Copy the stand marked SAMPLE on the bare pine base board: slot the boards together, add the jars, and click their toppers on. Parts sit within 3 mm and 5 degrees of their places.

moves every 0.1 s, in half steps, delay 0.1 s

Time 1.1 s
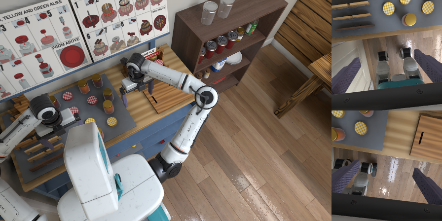C561 R481740395500600500583500556128e549677363 L412731338500600500583500556128e363696291

hold
R500494500 L500494500
R500480500e500482500 L500480500e500482500
R500464500e500464500 L500464500e500464500
R500456500e500456500 L500456500e500456500
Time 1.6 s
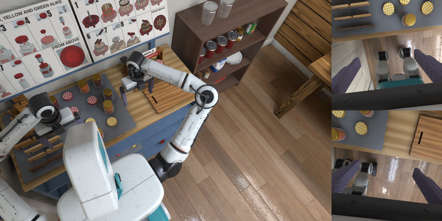C561 R481735395500600500583500556128e549673363 L412726338500600500583500556128e363692292

R500456500e500458500 L500456500e500456500
R500462500e500460500 L500462500e498460500
R500476500e502470500 L500476500e498472500
hold
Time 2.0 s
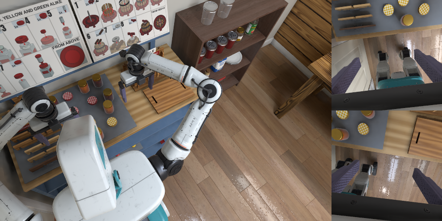C561 R481727395500600500583500556128e549664363 L412718338500600500583500556128e363683291

hold
L500500500
hold
hold
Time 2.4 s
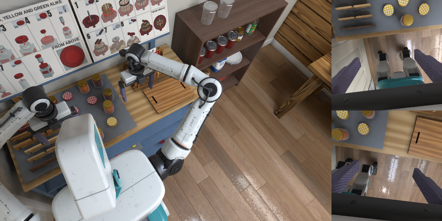C561 R481727395500600500583500556128e549664363 L412718338500600500583500556128e363683291

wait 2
B500500499
B500500495
B500500488
B500500481
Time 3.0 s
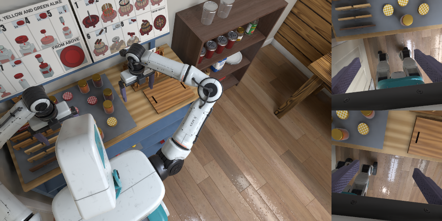C561 R482727395500600500583500556128e550664362 L413718338500600500583500555128e363683293

B500500475
R502500500 B500500468
B500500462
L502500500 B500500457
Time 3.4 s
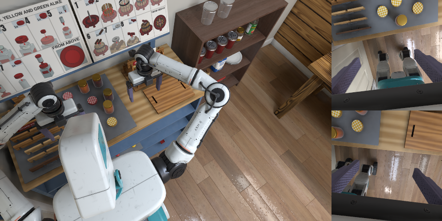C561 R493727394500600500588500548128e559664354 L419718343500600500588500548128e366683304

R502500500 B500500451
B500500445
B500500441
B500500437
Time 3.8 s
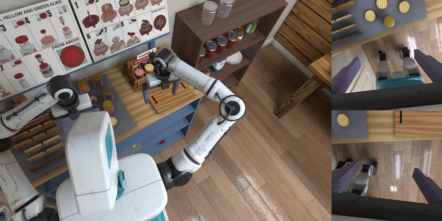C561 R513727390500600500594500534128e572664339 L431718351500600500594500534128e373683321

R500500498 B500500432
L502500500 B500500428
B500500425
B500500422
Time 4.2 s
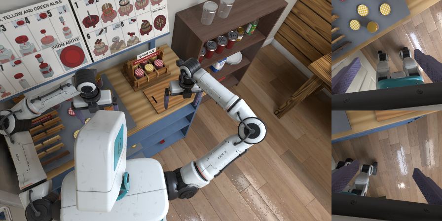C561 R538727378500600500599500513128e586664316 L450718358500600500599500513128e388683341

B500500420
B500500419
B500500418
B500500416
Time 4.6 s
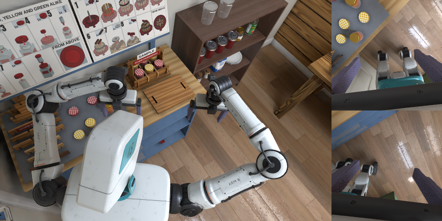C561 R563727359500600500599500489128e594664287 L473718361500600500599500489128e408683360

B500500416
R502500498 B500500417
B500500418
R500500500 B500500419
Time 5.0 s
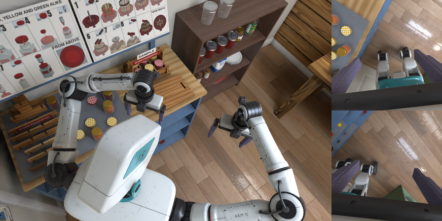C561 R584727333500600500593500464128e595665255 L497718358500600500593500464128e434683374

B500500421
B500500423
B500500426
B500500430
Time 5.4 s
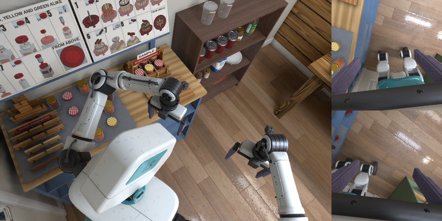C561 R596727305500600500582500443128e589665227 L518718350500600500582500442128e460683380

B500500434
L500500502 B500500438
B500500443
B500500448
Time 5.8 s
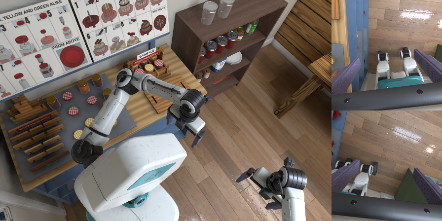C561 R601727280500600500569500427128e579665206 L533718340500600500569500427128e482683381

R500500502 B500500453
B500500459
B500500465
B500500471
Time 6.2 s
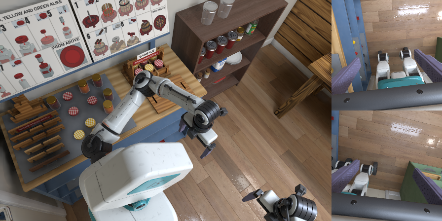C561 R602727263500600500558500419128e570664193 L543718331500600500558500419128e497683379

B500500478
R500500502 L498500502 B500500484
B500500491
hold
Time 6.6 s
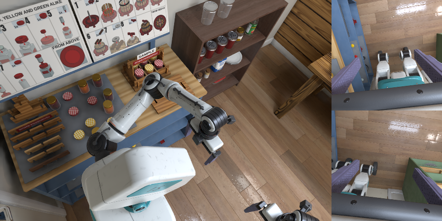C561 R601727255500600500553500415128e566664188 L546718326500600500553500415128e502683378

hold
hold
B505500505
B517500518
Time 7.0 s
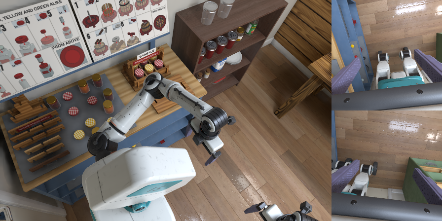C561 R601727255500600500553500415128e567664189 L546718327500600500553500415128e502683378

B531501535
R505504509 L505504507 B544502550
B553503559
R501500504 L500500504 B558503564
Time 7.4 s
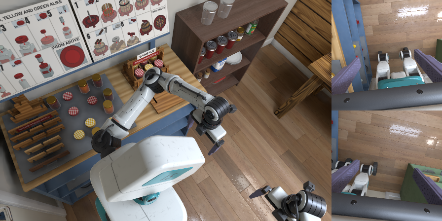C561 R614727279500600500563500422128e591664213 L551718343500600500563500422128e501683391

B557503564
B553503560
B544503550
B532502537
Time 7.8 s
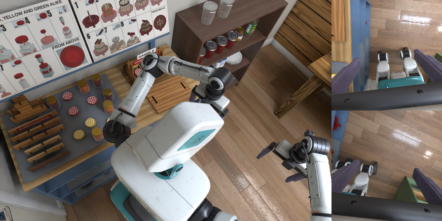C561 R629727320500600500576500435128e618664250 L555718372500600500576500435128e496683408

B518501521
L499498494
R499498492
hold
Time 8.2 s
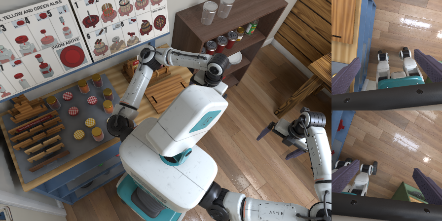C561 R631727332500600500580500440128e622664258 L555718380500600500579500439128e495683412

hold
L502502502
hold
hold
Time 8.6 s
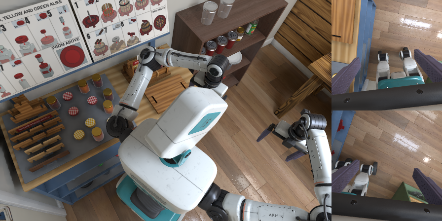C561 R631727332500600500580500439128e622664257 L555718379500600500579500439128e495683411

hold
hold
B503500500
B514500500
B529500499
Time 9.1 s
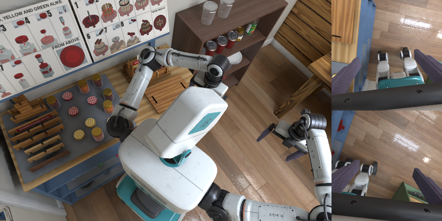C561 R632727332500600500580500439128e623664259 L555718380500600500579500439128e497683413

B543500499
B552500499
B555500499
B550500499
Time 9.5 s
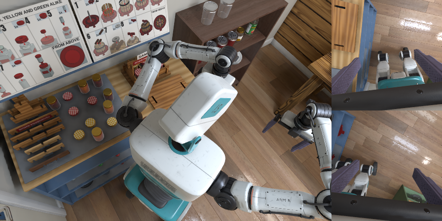C561 R644727347500600500579500439128e636664275 L567718395500600500579500439128e510683430

B540500499
B526500499
B511500500
B501500507
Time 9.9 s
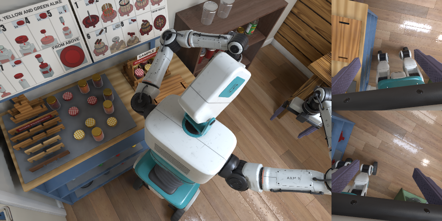C561 R654727360500600500579500439128e644664285 L577719408499600500579500439128e518683440

B498500519
B499500532
L500502504 B500500544
R500500504 B500500554
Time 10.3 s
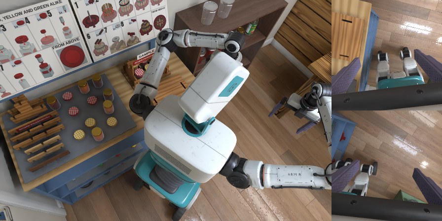C561 R651727368500600500583500445128e647664295 L571718410500600500583500444128e507683438

B500500562
R498500502 L498498500 B501500569
B501500573
L500500502 B500500574
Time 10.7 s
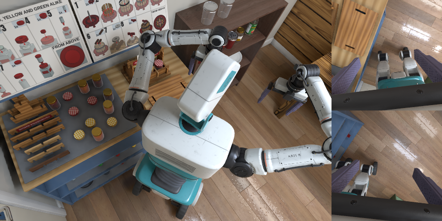C561 R640727391500600500593500462128e651664321 L554718417500600500592500462128e485683432

B500500573
B500500570
B500500564
B500500555
